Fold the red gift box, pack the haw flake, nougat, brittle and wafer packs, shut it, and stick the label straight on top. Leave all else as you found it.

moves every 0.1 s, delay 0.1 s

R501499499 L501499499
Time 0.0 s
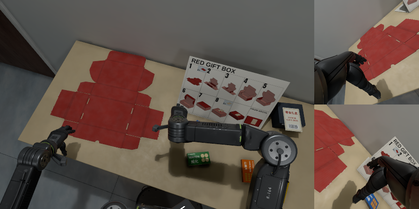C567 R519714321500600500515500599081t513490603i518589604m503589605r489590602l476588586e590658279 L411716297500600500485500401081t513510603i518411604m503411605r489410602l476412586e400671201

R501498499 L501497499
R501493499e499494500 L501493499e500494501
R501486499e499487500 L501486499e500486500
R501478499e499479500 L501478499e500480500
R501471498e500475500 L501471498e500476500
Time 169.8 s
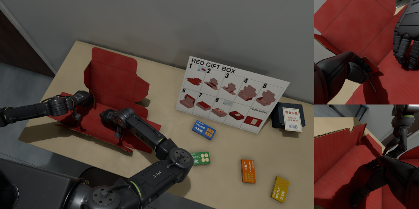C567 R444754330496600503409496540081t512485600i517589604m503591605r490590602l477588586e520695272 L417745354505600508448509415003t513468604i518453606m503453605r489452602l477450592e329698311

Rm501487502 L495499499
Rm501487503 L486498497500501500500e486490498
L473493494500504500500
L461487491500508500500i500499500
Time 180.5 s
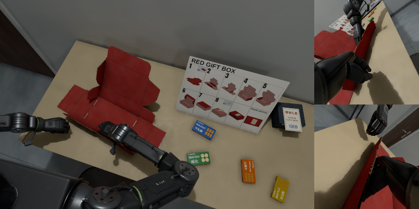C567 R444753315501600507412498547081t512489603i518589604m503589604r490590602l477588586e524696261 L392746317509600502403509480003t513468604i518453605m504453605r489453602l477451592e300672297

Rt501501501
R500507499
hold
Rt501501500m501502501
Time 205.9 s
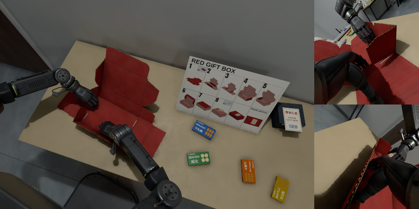C567 R444753315501600507412498548081t513492603i518589604m503590605r490590602l477588586e508697245 L414751355504600494413506548081t514525596i517430605m504430605r490430602l477428592e343681326

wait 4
Rm499499501
hold
hold
hold
Rm499499502
Lt509502499i500496500m500495500r500496500l501499500
Lt516502498i500496501m500485500r500487499l501489497
Lt516502497i501485498m500485500r500485499l499488496
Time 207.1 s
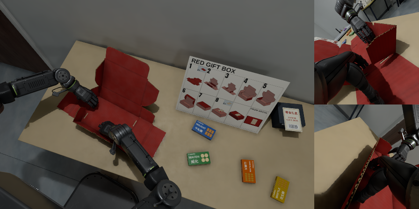C567 R444753315501600507412498548081t513492603i518589604m503590605r490590602l477588586e508697245 L414751355504600494413506548081t519525597i517428605m503428605r490428602l477427592e343681326

Lt516502496i501485498m500485499r499485498l498489496
Lt514501496i501485497m500485498r499486496
Lt511500497i501486496m500485497r499487496l498495497
Lt512500496i501486494m500488497r499490497l498493496
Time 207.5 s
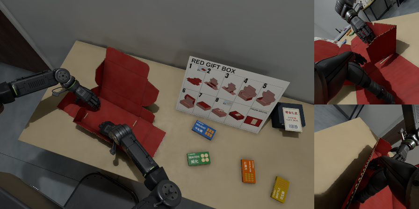C567 R444753315501600507412498548081t513492603i518589604m503590605r490590602l477588586e508697245 L414751355504600494413506548081t539527593i518411603m503407604r489408600l476415587e343681326

Li501488494m500491497r499493498l498492495
Li501491495m500493498r499495499l498492494
Lm500495499r500495498
Lm500496499r500495498
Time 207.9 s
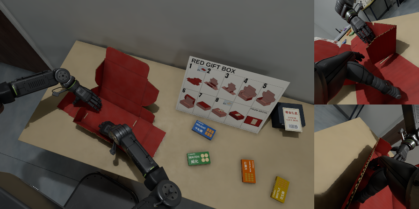C567 R444753315501600507412498548081t513492603i518589604m503590605r490590602l477588586e508697245 L414751355504600494413506548081t549524591i519397597m503395601r488398597l473407582e343681326

Li500499499m500496499l499497498
Li500499500
Rm499499501 Lr500499500
hold
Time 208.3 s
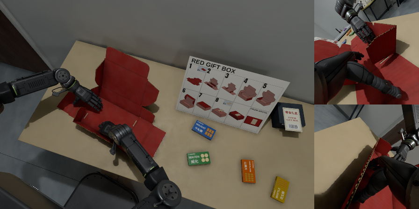C567 R444753315501600507412498548081t513492603i518589604m503590605r490590602l477588586e508697245 L414751355504600494413506548081t549524591i520394595m503391600r488394595l473404580e343681326

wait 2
L500500498
L500501496499500501500
L501502493
L501502490498500501500
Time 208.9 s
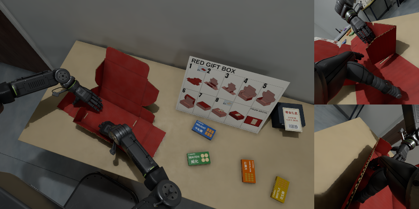C567 R444753315501600507412498548081t513492603i518589604m503590605r490590602l477588586e508697245 L414751354504600494412506548081t550524591i520395596m503391600r488394595l473404580e343681326

L501502489497500502500
L500502489496500502500
L501501490496500502500
L501501491496500502500
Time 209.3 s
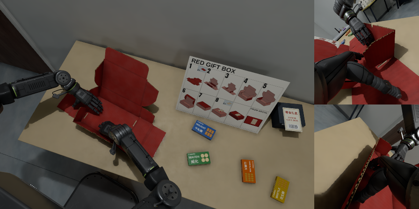C567 R444753315501600507412498548081t513492603i518589604m503590605r490590602l477588586e508697245 L415752351502600490412506548081t549524590i520395596m503391600r488394595l473404580e342681325

L501500493497500502500
L500500495497500502500
hold
hold
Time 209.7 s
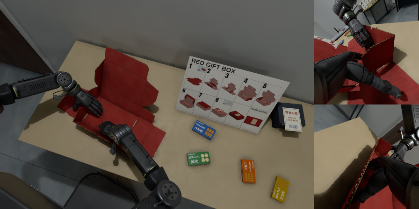C567 R444753315501600507412498548081t513492603i518589604m503590605r490590602l477588586e508697245 L415752348499599487412506548081t549524590i520395596m503391600r488394595l473404580e343681326

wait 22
Rm499499500
hold
hold
Rt499502500
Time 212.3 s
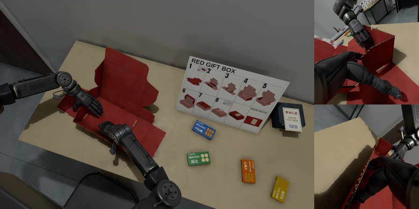C567 R444753315502600506412499548081t513492602i518589604m503590604r490590602l477588586e507697245 L415752348499599486412506547081t549525590i520395596m503391600r488394595l473404580e343681326

hold
Rm500499502
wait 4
Rm499498502
Lt497501501i500502501m500504502r500504502l501501501
L500498500501500500500t469485513i498522509m500526505r502522507l504512508
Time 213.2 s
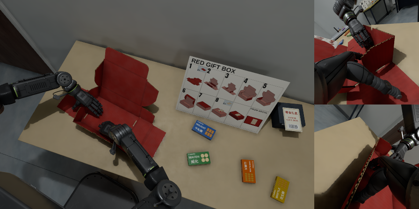C567 R444753315502600507412498548081t513492602i518589604m504590605r490590602l477588586e508697245 L415752348499599486412506547081t549525590i520395596m503391600r488394595l473404580e343681326

L500495500t464475514i498527509m500531505r502527506l504516510
L500489501503500499500t471482511i498515507m500516503r501517504l503510506
L499484501504500499500t489476506i499510504m500506501r500506501l501505502
L499480501505500499500t496499500i500504500m500502500r500502500
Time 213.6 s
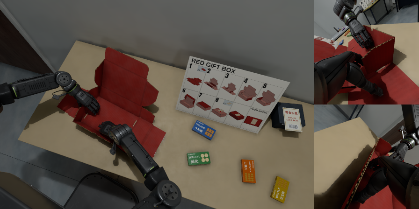C567 R444753315501600507412498548081t513492602i518589604m504590605r490590602l477588586e508697245 L415750348500599488412505548076t515504605i518416606m503417605r489418602l477418589e341680326

L499479502505500499500t499500499i500502500m500504500r500503500l500502501
L501481504505501498500t499505498m500504500r500503500
L504483508507501497500t500500499i500500499
L506486511508502497500t500493501i500503500m500502500
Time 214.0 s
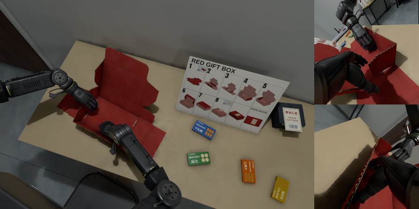C567 R444753315501600507412498548081t513492602i518589604m503590605r490590602l477588586e508697245 L415743350501600495412504548069t513502605i518419606m503421606r489421602l477421590e338677326

L507487513509502496500t501477500i500511500m500506499
L508489514509502496500t500500499i500501500m500501500
L508492516508501496500t500494500i500503500m500502500
L509496516506501497500t499512499i500495499m500497500e508497505
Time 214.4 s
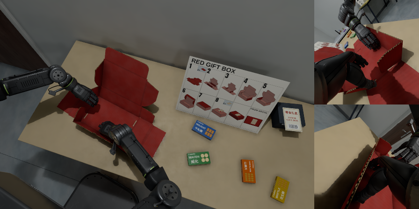C567 R444753315501600507412498548081t513492602i518589604m503590605r490590602l477588586e508697245 L417739354505600505414502550053t513491605i518426606m503424605r489421602l477421590e338675326

L509499514
L508502511
L506502509
Rm499498501 L503502506
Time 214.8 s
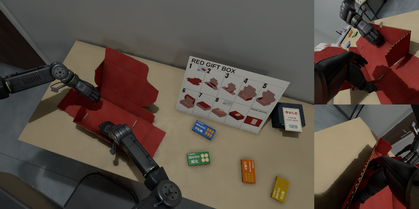C567 R444753315501600507412498548081t513492602i518589604m503590605r490590602l477588586e508697245 L420738359508599509414502551065t512499605i518422605m503422605r489421602l477421590e342675328

hold
hold
hold
hold
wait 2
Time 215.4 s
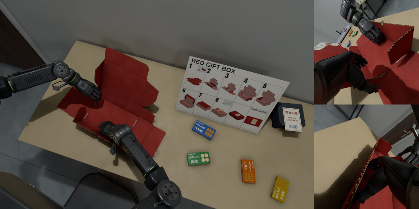C567 R444753315501600507412498548081t513492602i518589604m503590605r490590602l477588586e508697245 L421739361508599509414502551065t512500605i518422605m503422605r489421602l477421590e342675328

hold
hold
Rm499497501
Rm499497502
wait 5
Lt500496500i500505500m500504500r500504500l500503501
Lt500495500i500506500m500505500r500505500l500504502
Li500506500m500505500r500505500
Lt500495500i500506500m500505500r500505500l500506501
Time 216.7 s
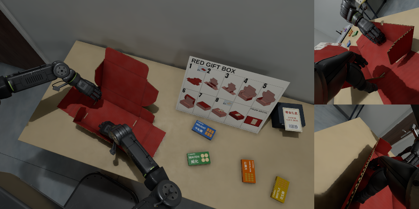C567 R444753315501600507412498548081t513492602i518589604m503590605r490590602l477588586e508697245 L421739360508599509414502551056t512495605i517427605m503426605r489426602l477425592e342675328

Lt500496500i500506500m500505500r500505500l500504500
Lt500496500i500505500m500505500r500505500l499502499
Lt500496500i500505500m500505500r500505500
Lt500496500i500505500m500505500r500505500
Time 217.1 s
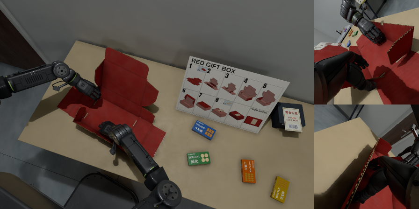C567 R444753315501600507412498548081t513492602i518589604m503590605r490590602l477588586e508697245 L421739360508599509414502551046t512491605i517434605m503432605r489432602l477430592e342675328

Lt500496500i500505500m500505500r500505500l500502499
Lt500496500i500505500m500505500r500505500l500506500
Lt500496500i500505500m500505500r500505500l500506500
Lt500496500i500504500m500505500r500505500l500506500
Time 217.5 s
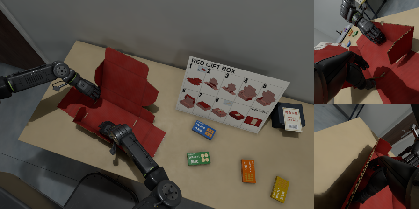C567 R444753315501600507412498548081t513492602i518589604m503590605r490590602l477588586e508697245 L421739361508599509414502551035t512487605i517440605m503438605r489438602l477435591e342675328

Rm499497501 Lt500495500i500504500m500505500r500505500l500506500
Lt500495500i500504500m500505500r500505500l500506500
Lt500495500i500504500m500505500r500505500l500505500
Rm500497501 Lt500495500i500504500m500505500r500505500l500505500
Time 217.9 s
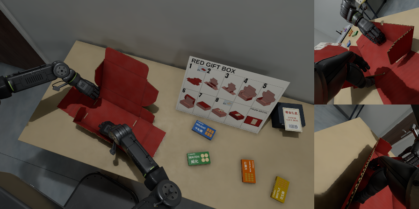C567 R444753315501600507412498548081t513492602i518589604m503590605r490590602l477588586e508697245 L421739361508599509414502551024t512481605i517445605m503444605r489444602l477441591e342675328

Lt500495500i500504500m500505500r500505500l500505500
Lt500495500i500504500m500505500r500505500l500505500
Lt500495500i500505500m500505500r500505500l500505500
Lt500494500i500505500m500505500r500505500l500505500
